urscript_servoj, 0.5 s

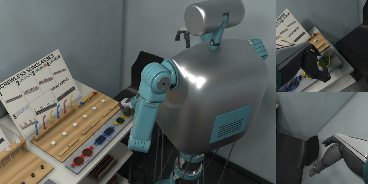R joints 35 10 -12 119 9 -112 16, 485 -201 309, 0 0 -100, 100 0 0, 96, tips 15 -12 123, 21 106 124, 4 106 125. L joints -7 15 -30 110 -25 -72 68, 360 181 27, 6 -8 -100, -87 -50 -1, 31, tips 16 -15 107, 16 -79 108, 6 -44 73. Torso joints 425. Base. Camera -757 772 1264, 66 -38 -65, -45 -89 7
servoj([0.6051, 0.1705, -0.2028, 2.0797, 0.1590, -1.9493, 0.2788]) # right
rq_move(0) # right
set_thumb([0.015, -0.012, 0.123]) # right
set_index([0.021, 0.106, 0.124]) # right
set_middle([0.004, 0.106, 0.125]) # right
servoj([-0.1224, 0.2570, -0.5158, 1.9112, -0.4287, -1.2605, 1.1942]) # left
rq_move(174) # left
set_thumb([0.016, -0.015, 0.107]) # left
set_index([0.016, -0.079, 0.108]) # left
set_middle([0.006, -0.044, 0.073]) # left
set_torso([0.425])
set_base([0.000, 0.000, 0.0000])

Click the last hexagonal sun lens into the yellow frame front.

servoj([-0.1643, 0.2402, -0.5378, 1.9131, -0.4815, -1.2468, 1.2236]) # left
rq_move(172) # left
set_middle([0.006, -0.044, 0.074]) # left
set_base([0.000, 0.000, -0.0003])
